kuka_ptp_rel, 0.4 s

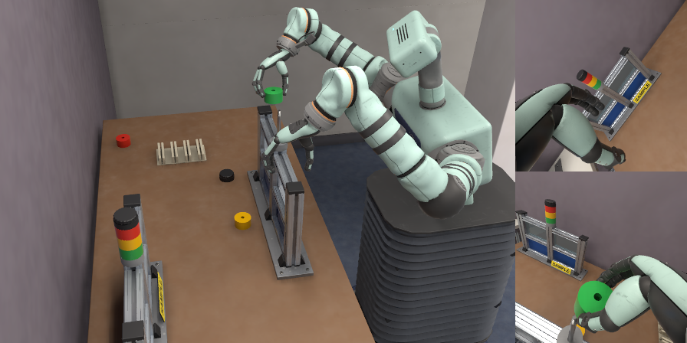R joints 115 68 -54 109 118 -92 111, 512 -66 423, 0 50 -87, 100 0 0, 42, tips 13 11 104, 18 65 105, 3 66 105. L joints 114 80 -49 82 130 -123 63, 557 331 464, 0 6 -100, -99 14 0, 59, tips 10 -4 104, 18 -76 105, 4 -75 105. Torso joints 149. Base. Camera 793 1277 1142, -14 -80 -58, -98 18 0

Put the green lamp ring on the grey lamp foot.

R: PTP_REL {A1 0.89, A2 -1.37, A3 -1.10, A4 2.94, A5 -1.61, A6 0.34, A7 4.35}
R: GRIP(27.6)
L: GRIP(59.0)
